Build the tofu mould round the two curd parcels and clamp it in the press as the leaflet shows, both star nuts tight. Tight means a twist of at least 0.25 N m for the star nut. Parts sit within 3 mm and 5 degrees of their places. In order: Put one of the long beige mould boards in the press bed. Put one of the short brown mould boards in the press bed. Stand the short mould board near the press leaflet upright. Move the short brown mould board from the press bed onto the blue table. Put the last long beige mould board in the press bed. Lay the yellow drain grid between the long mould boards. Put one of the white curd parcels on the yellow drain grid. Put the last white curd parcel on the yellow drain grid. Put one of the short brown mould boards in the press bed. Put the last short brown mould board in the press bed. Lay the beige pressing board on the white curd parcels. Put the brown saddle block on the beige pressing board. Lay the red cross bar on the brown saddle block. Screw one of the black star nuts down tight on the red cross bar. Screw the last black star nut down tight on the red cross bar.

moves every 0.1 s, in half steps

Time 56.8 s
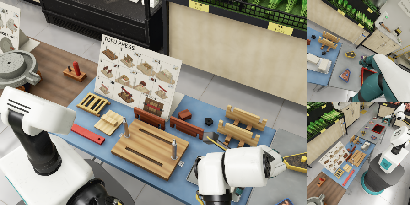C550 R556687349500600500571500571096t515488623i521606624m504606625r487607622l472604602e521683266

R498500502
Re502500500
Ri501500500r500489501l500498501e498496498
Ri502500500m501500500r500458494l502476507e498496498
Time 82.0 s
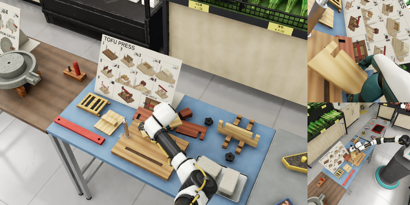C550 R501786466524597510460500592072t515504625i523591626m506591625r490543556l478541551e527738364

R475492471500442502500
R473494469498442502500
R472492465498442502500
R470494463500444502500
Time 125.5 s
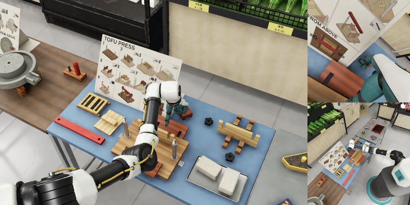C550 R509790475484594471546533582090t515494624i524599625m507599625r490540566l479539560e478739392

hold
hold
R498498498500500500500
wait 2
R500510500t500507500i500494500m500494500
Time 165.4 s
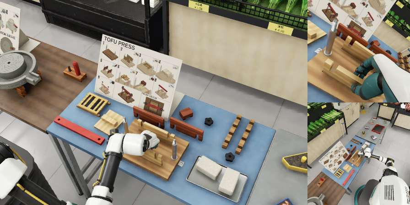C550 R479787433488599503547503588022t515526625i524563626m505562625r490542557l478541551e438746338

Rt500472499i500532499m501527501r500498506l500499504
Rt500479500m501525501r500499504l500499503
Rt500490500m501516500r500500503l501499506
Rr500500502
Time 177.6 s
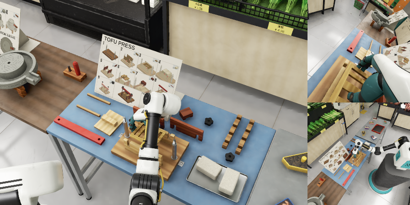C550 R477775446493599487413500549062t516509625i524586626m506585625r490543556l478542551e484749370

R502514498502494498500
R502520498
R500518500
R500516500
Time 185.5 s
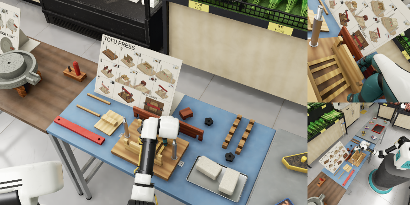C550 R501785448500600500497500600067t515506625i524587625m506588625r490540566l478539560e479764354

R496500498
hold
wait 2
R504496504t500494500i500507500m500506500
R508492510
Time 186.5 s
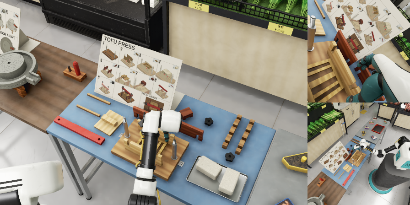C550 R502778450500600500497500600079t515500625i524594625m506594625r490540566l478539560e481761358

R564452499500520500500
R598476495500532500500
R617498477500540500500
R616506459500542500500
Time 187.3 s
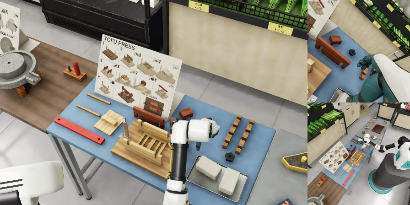C550 R540774433500600500546500589079t515500625i524594625m506594625r490540566l478539560e506765345

R534556413500530500500
R519560435500520500500
R508558460498512500500
R503546484
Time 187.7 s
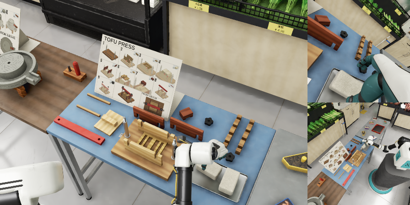C550 R545786418500600500560500580079t515500625i524594625m506594625r490540566l478539560e510770328

R498526498
hold
hold
hold
R498510498
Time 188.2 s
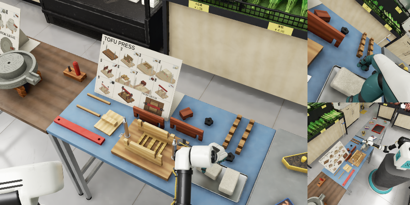C550 R545790418500600500560500580079t515500625i524594625m506594625r490540566l478539560e509771327

R498520498
R498530496
R498532498
R498528498
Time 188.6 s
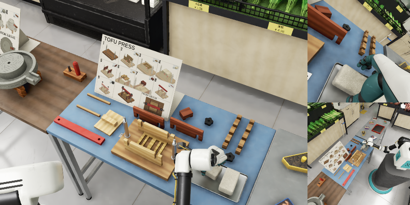C550 R545795418500600500560500580079t515500625i524594625m506594625r490540566l478539560e508772325

R498518500
R498510500
hold
hold
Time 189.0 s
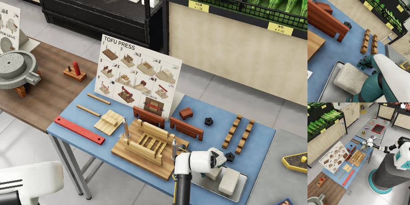C550 R545798418500600500560500580079t515500625i524594625m506594625r490540566l478539560e507772325

hold
hold
hold
R498500502
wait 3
Rt500511500i500489500m500488500
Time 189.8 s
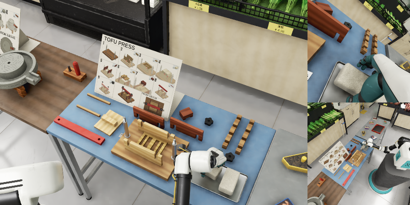C550 R545798418500600500560500580079t515500625i524594625m506594625r490540566l478539560e507772325

Ri500488500
Rt500510500i500489500m500488500
Rt500510500i500491500
Ri500495500m500495500
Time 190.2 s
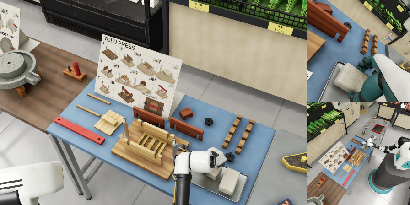C550 R545798418500600500560500580054t515511625i524580626m506581626r490540566l478539560e507772325

Rt500498500i500499500m500499500
Rt500508499i499496499m500495499r500500499l501501499
Rt501520497i499490498m500490497r500500497l501500497
Rt502529494i499486498m500486496
Rt502528495r500500497l501500497
R498498500t502530494i499484498m500484496r500500497l501501497
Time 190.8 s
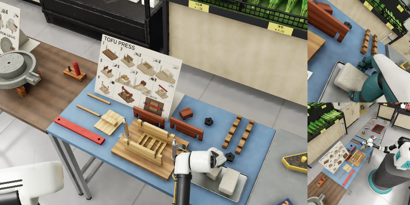C550 R545798418500600500560500580051t515513625i524579625m506579625r490540563l479539556e507772325

R498496500
R498486500r500500497l500500498
R498468500t502529494r500501497l500500498
R497448516502492498500
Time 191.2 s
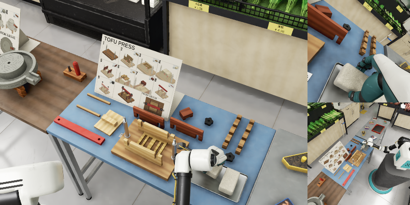C550 R545794418500600500560500580051t515512625i524578625m507579625r490540559l479540553e508772326

R494430540500482500500t502527495i498486498m499486497r500501498l500501498
R489424568500470500500t502526495i498487498m499487497r500501498
R482434589500460500500
R471448599500452500500t501525495l500501499
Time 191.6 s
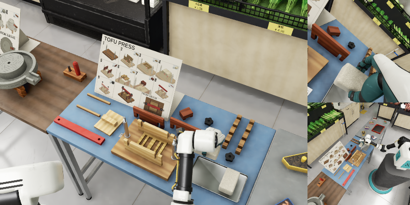C550 R543780433500600500539500592051t516512625i523579625m506579625r490541557l479541552e509766340

R465454600500446500500i499487498r500501499
R460460588500442500500
R455468574502442500500
R449474556502442500500t501524496i499488498m500488497r499501499
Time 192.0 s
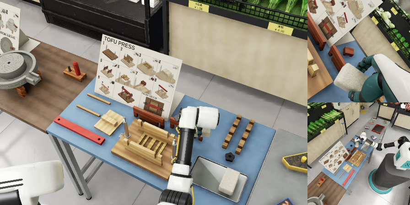C550 R536773449500600499504501600051t515512624i524578625m506578625r490542556l478541551e508755358

R440480539502442500500
R433482525502442500500
R429486513502444500500
R422488500500444500500
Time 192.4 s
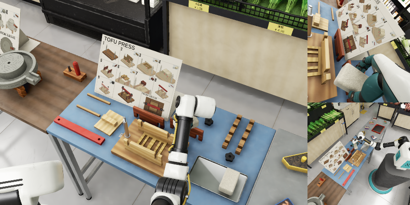C550 R521770456500600500459500591051t515512624i524578625m507579625r490543556l478541551e505749366

R415494484500444500500
R407496470500442500500
R406502454500444500500
R410504448500448502500
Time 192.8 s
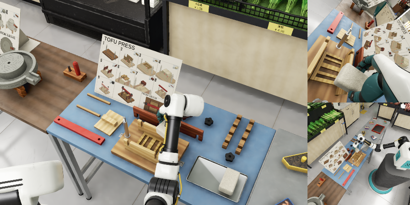C550 R502770449501600501425500567051t515512624i524578625m507579625r490543556l478541551e498750367

R418508446498456502500
R440510457498468500500
R461518472498482500500
R481516487498492500500
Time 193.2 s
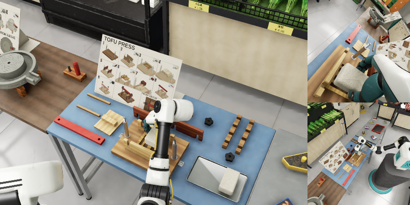C550 R492772442501600500414500551051t515512624i524578625m507579625r490543556l478541551e491755364

R492508494
hold
R498500498500500502500
hold
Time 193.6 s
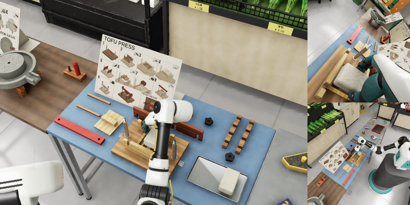C550 R491773441500600500413500550051t515512624i524578625m507579625r490543556l478541551e491755363

hold
hold
R496506500
R494514500
R494530500
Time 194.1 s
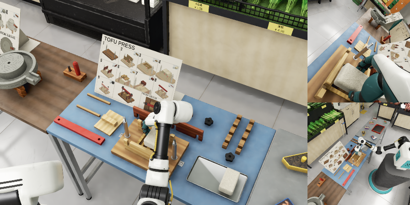C550 R491775442500600500413500550051t515512624i524578625m507579625r490543556l478541551e491756363

R496540500
R498552500
R498554500
R500548498
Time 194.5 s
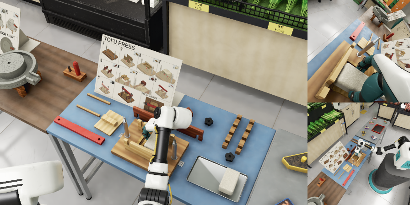C550 R490785442500600499413500550051t515512624i524578625m507579625r490543556l478541551e490758361

R500532498
R500518500
R498508500
hold
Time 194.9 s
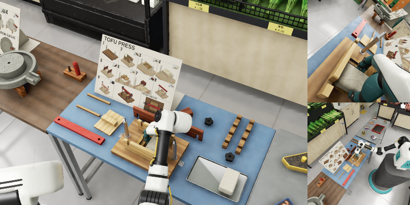C550 R491790442500600500413500550051t515512624i524578625m507579625r490543556l478541551e490759360

hold
R498502500t501518498i500491499m499491498
Rt500506500i500497500m500497500
Rt500499500i500501500m500501500
R498502498t500497500i500503500m500503500
Rt500496500i500505500m500505500
Rt500491500i500512500m500512500r500500503l500499502
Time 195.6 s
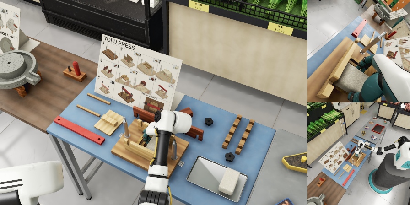C550 R491791442500600500413500550060t515508625i524582625m506583625r490543556l478541551e490759360

Rt500493500i500509500m500509500r500499504l501498505
Rt500496500r500498507l500499504
R498496500r500499504
R498476500t500501500r500501503l500500502
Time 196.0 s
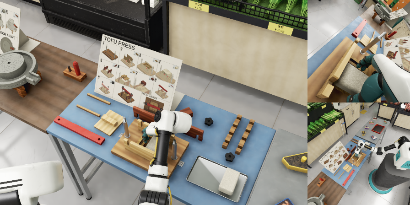C550 R491790442500600500413500550073t515502625i524590625m506590625r490541562l478540556e490759360

R496452496r500500502
R499430480
R504426458r500500502l501500502
R516448423r500500502
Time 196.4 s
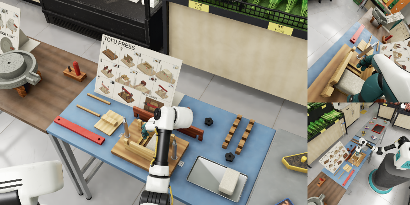C550 R491776436500600501413500550073t515503625i524590625m506590625r490541564l478540558e491759359

R525478395
R536496382498498500500r500499501l500500501
R545500384l500499501
R557502395
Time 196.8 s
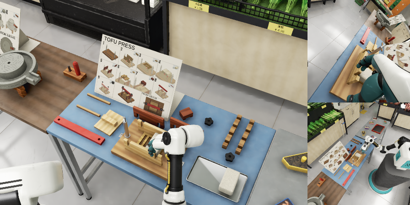C550 R500775413501600501413500549073t515503625i524590625m506590625r490541566l478539559e504767341

R564504405
R574504419498498500500
R581504436
R594508450500498502500
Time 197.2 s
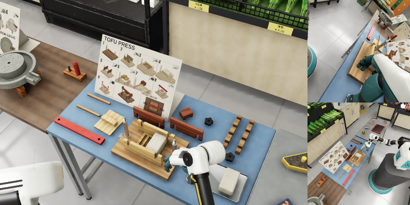C550 R516775398501600500412501548073t515503625i524590625m506590625r490540566l478539559e534758317

R606512467500498502500
R615514485
R616516503
R615520517500498500500
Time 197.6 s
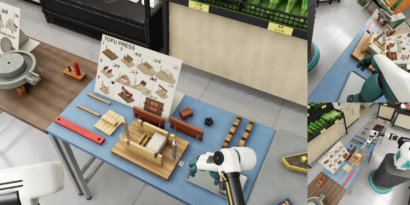C550 R540779395500600500412500547073t515503625i524590625m506590625r490540566l478539559e551740308

R613526527
R601532531
R587538530
R561540523
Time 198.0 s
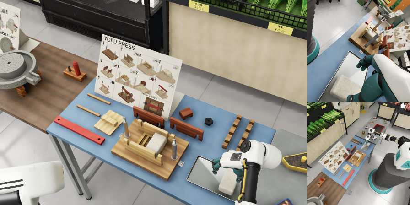C550 R561785401499600500412499547073t515503625i524590625m506590625r490540566l478539559e547743322

R531538513
R508528504
hold
R498502500
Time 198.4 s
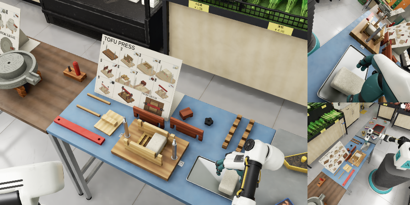C550 R563790402500600500412500547073t515503625i524590625m506590625r490540566l478539559e544745327

hold
hold
R498510500t500496500i500504500m500504500
R498520500
R500530498t500497500
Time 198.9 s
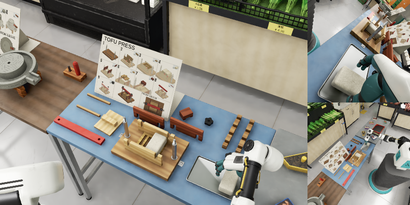C550 R563793402500600500412500547079t515499625i524594626m506594625r490540566l478539559e544745328

R500532498
R498528498
R498518500
hold
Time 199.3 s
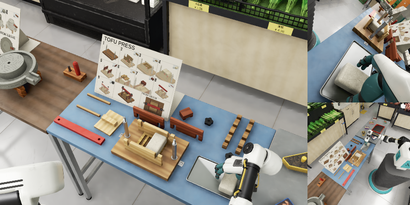C550 R564798402500600500412500547080t515499625i524594625m506594625r490540566l478539559e542747329

hold
hold
Rt500511500i500489500m500488500
Ri500488500
Rt500511500i500489500m500488500
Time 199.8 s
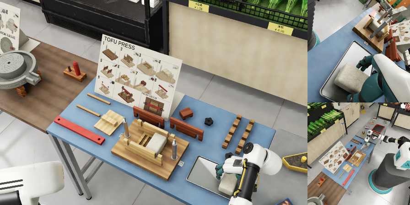C550 R564798402500600500412500547064t515507625i524586626m506585625r490540566l478539559e542747329

Rt500510500i500495500
Rt500508500i500495500m500495500
Rt500498500i500495500m500500499
Rt500503499i499497499m500497499
R500496500t501515498i499493499m500492498r500500498l501501498
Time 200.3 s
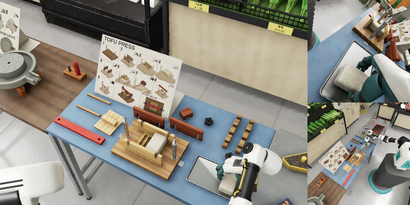C550 R564798402500600500412500547055t515510625i524580626m506581625r490540566l478539559e542747329

R500486500t502528495i499489498m500487497r500500497
R500466500t502529494i499487498m499487497l501501497
R494440502t502530494i499484498m499484497r500500497
R486412505500502500500r500500497l500500498
